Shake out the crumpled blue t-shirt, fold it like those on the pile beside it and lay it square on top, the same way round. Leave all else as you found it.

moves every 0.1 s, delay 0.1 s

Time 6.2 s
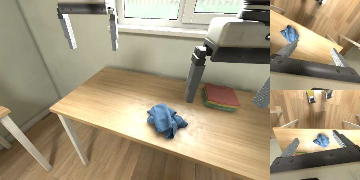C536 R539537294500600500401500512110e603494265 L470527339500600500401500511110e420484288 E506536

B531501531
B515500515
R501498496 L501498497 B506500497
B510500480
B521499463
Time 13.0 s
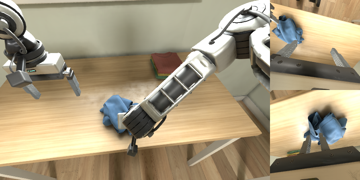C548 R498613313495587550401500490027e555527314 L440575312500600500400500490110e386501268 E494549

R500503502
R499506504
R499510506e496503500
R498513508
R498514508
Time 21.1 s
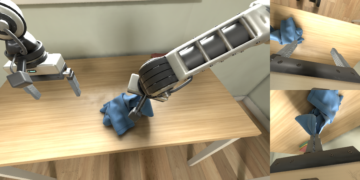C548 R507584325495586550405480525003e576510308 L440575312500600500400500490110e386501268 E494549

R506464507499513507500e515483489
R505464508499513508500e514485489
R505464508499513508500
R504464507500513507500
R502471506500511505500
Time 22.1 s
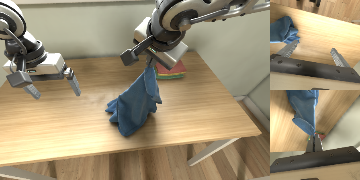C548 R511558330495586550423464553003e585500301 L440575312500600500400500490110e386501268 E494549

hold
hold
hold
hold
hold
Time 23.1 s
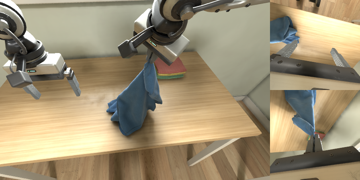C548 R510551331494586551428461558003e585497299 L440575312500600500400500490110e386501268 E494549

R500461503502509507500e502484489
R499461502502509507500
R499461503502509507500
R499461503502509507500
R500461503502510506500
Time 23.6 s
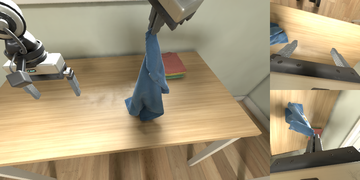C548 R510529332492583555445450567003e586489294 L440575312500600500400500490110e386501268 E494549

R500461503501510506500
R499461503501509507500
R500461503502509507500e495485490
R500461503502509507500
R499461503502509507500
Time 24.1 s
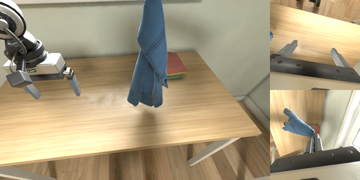C549 R510510334492581558463443574003e584483291 L440575312500600500400500490110e386501268 E494549

R500461504502510506500
R500461503502509506500
R499461503502509507500
R500463503502509507500
R500470502502507505500
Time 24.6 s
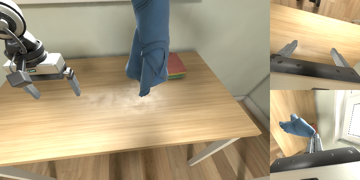C548 R510486336493578562487437577003e577475286 L440575312500600500400500490110e386501268 E494549

R500478502502505503500
R500489501501503502500
hold
R500500500
hold
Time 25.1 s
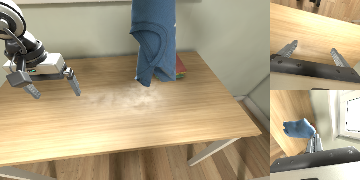C548 R510480336493577564493436576003e575473285 L440575312500600500400500490110e386501268 E494549

hold
E500499
E500486
E500460
E500435
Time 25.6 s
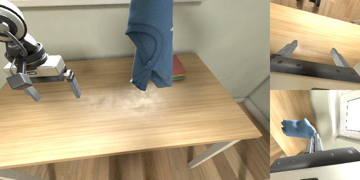C547 R510481336493577564493436576003e575474284 L440575312500600500400500490110e386501267 E494547

E500425
E500438
hold
hold
hold
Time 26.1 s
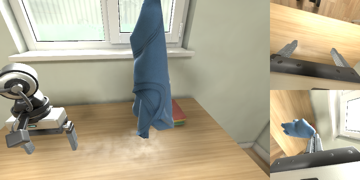C529 R510487333493577564493436576003e575480281 L440582309500600500400500490110e386508264 E494529

hold
hold
hold
hold
hold
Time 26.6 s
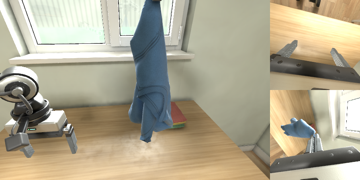C528 R510488333493577564493436576003e575480281 L440582309500600500400500490110e386508264 E494529

hold
hold
hold
hold
hold
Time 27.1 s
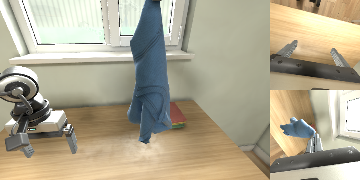C528 R510488333493577564493436576003e575480281 L440582309500600500400500490110e386508264 E494529

hold
hold
hold
hold
hold
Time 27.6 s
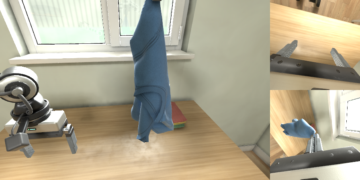C528 R510488333493577564493436576003e575480281 L440582309500600500400500490110e386508264 E494529

hold
hold
hold
hold
hold
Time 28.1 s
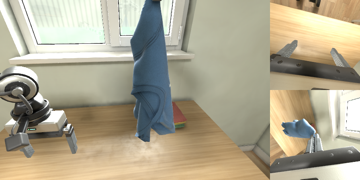C528 R510488333493577564493436576003e575480281 L440582309500600500400500490110e386508264 E494529

hold
hold
hold
hold
hold
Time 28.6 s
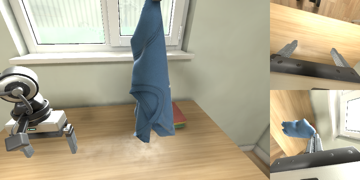C528 R510488333493577564493436576003e575480281 L440582309500600500400500490110e386508264 E494529

hold
hold
hold
hold
hold
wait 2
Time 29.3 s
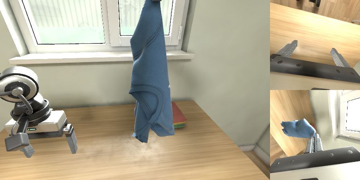C528 R510488333493577564493436576003e575480281 L440582309500600500400500490110e386508264 E494529

hold
hold
hold
hold
hold
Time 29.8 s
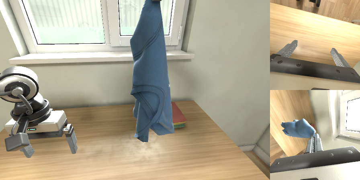C528 R510488333493577564493436576003e575480281 L440582309500600500400500490110e386508264 E494529

hold
hold
hold
hold
hold
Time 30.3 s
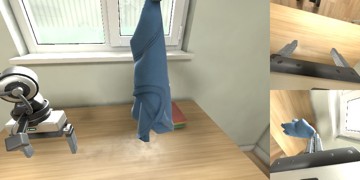C528 R510488333493577564493436576003e575480281 L440582309500600500400500490110e386508264 E494529

hold
hold
hold
hold
hold
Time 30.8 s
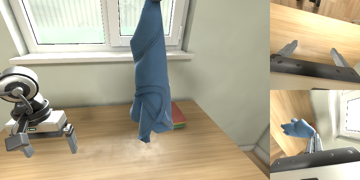C528 R510488333493577564493436576003e575480281 L440582309500600500400500490110e386508264 E494529

hold
L502500499499497497500
L504499499497494494495
L506499499495491491500
L509499498494489489497
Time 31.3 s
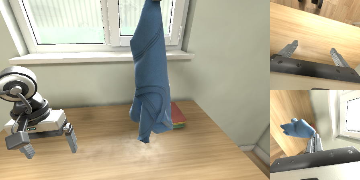C528 R510488333493577564493436576003e575480281 L441581308506600497401506484105e384510264 E494529

L510498498494488488500
L509498499495488488497
L509498498495488488500
L509497499494488488497
L509497499494488488500
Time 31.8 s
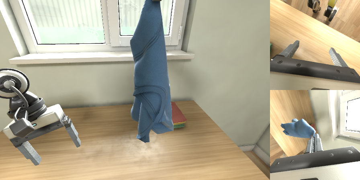C528 R510488333493577564493436576003e575480281 L446580307527596491410523463099e381514261 E494529

L510498499494488488496
L509498499494488488500
L509497499494488488497e494507492
L509496500494488488500e494508492
L509497500495488487497e494509491
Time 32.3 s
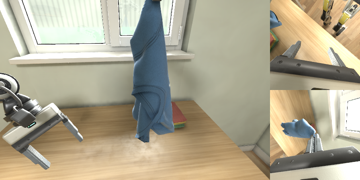C528 R510488333493577564493436576003e575480281 L451579307551585490428536441089e378519258 E494529

L509497500495488487500
L508496500494488488497
L508496500494488488500
L509497500494488488496
L508497500494488488500
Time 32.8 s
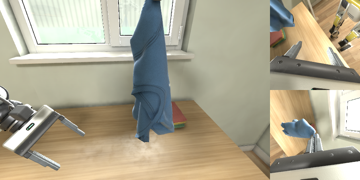C528 R510487333493577564493436576003e575480281 L456577307573568496456542421079e374525252 E494529

L508496501494488488497
L508496501495488488500
L508496500495488488497
L507496501494488487500
L507496501494489487497
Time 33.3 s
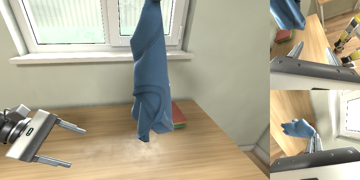C528 R510487333493577564493436576003e575480281 L461575307586550508486539409073e371530246 E494529

L507496501495488488500
L507496501495488488496
L506496501494488488500
L506496502494488488497
L506496502494488488500
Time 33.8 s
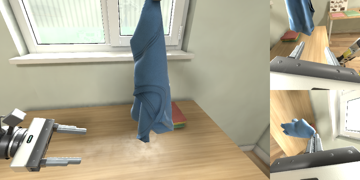C528 R510487333493577564493436576003e575480281 L464572308592531524516529406063e370535241 E494529

L506496502494488487497
L506496502495488487500
L505496501495488488497
L505496501494488488500
L504496502494488488500
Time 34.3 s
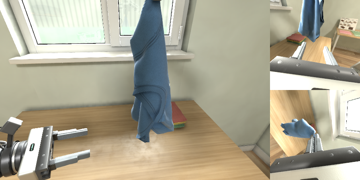C528 R510487333493577564493436576003e575480281 L467570309589513543542512410057e369542237 E494529

L504497502496491490500
L502499501497494493500
L501500501498496497500
L500500500499498499497
L500500500500500500497
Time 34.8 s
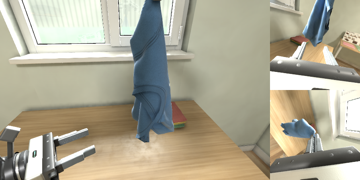C528 R510487333493577564493436576003e575480281 L469569310584505554554500416057e370547235 E494529

hold
hold
hold
R500500500500503502500
R500500500499506504500
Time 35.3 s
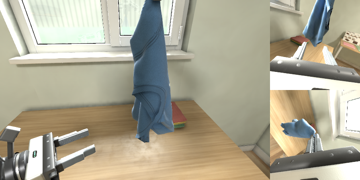C528 R510487333493577564493436576003e575480281 L469569310584505554554500416054e370547235 E494529

R500500500498508505500
R500499500498511507500e498496497
R500499500498512508500
R500500500498512508500
R501500500498512508500
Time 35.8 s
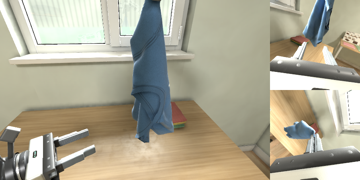C528 R510488333496578562513438578003e573479280 L469570310584505554554500416054e370547235 E494529

R501500500498512508500
R500500500498512509500
R500500500498512508500
R500500500498511508500
R500499500498511508500
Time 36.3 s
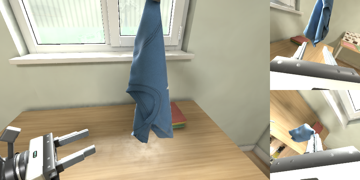C528 R510488333497580560540446574003e572479280 L469570310584505554554500416054e370547235 E494529

R500499500498512508500
R500500500498512508500
R500500500498512508500
R500500500498512508500
R500500500498512508500
